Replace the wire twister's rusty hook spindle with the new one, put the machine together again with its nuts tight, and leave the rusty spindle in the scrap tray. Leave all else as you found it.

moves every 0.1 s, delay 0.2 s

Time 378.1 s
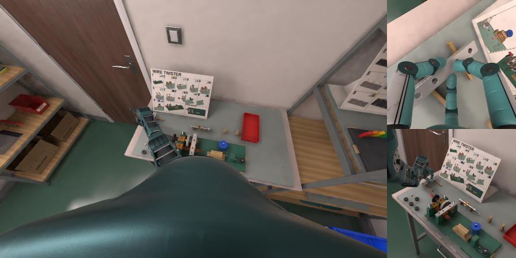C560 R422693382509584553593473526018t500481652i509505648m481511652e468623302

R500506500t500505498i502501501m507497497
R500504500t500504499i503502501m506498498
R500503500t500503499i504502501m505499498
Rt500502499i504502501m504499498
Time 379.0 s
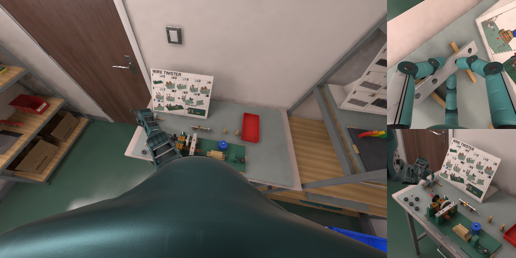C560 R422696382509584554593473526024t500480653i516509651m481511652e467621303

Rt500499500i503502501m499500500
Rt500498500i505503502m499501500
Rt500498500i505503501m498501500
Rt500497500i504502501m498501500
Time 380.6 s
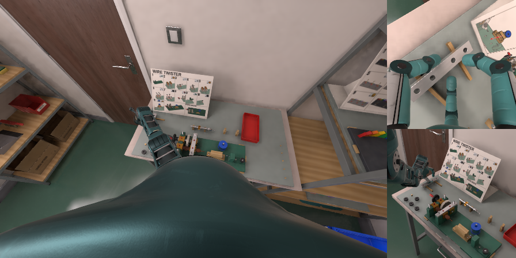C560 R422693382509584553593473527040t500472653i525514652m476514652e468623302

R500494499
R501486497
R505478495
R509471492
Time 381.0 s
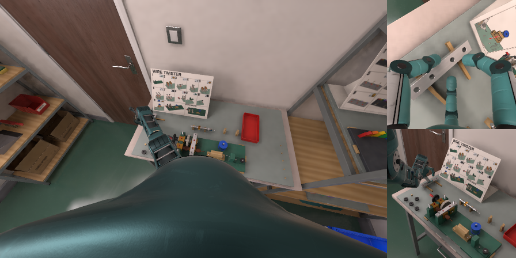C560 R422691381509584554593473526040t500472653i525514652m476514652e468624301

R515469489
R521472486
R526477484
R528483483
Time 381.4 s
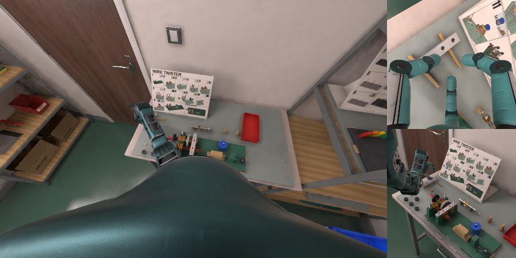C560 R427678378509584554593473527040t500472653i525514652m476514652e472630296

R530486483
R532488483
R532490482
R532492481
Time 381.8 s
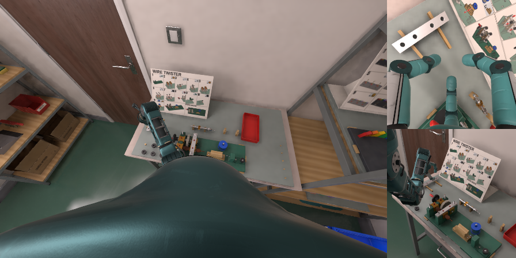C560 R440671370509584554593473527040t500472653i525514652m476514652e480637289

R533495481
R532499481
R531500481
R530499479
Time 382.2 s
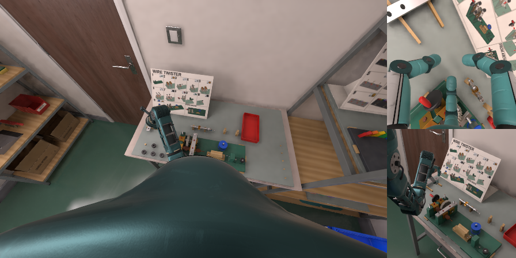C560 R454668362509584554593473527040t500472653i525514652m476514652e487642282

R529499477
R528500476
R529501477
R529502477
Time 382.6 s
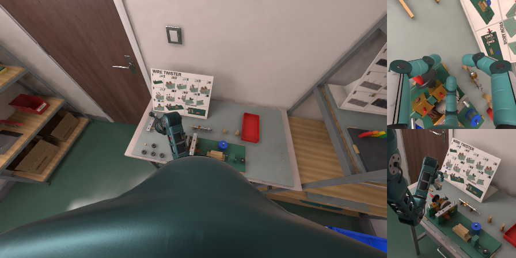C560 R467667353509584554593473527040t500472653i525514652m476514652e494646273

R529502478
R529501479
R530501479
R530502478
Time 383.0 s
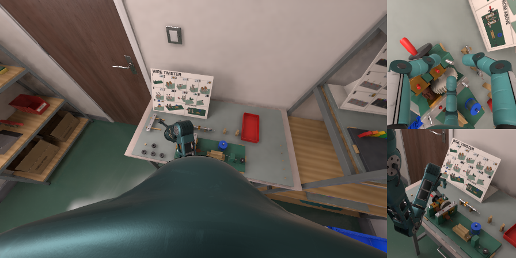C560 R480668343509584554593473527040t500472653i525514652m476514652e499648262

R530507481
R529513485
R524515489
R517514493
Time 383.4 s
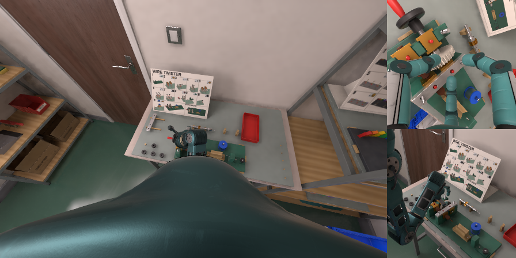C560 R493670335509584554593473527040t500472653i525514652m476514652e501649253

R509509496
R504504498
R501501500
hold
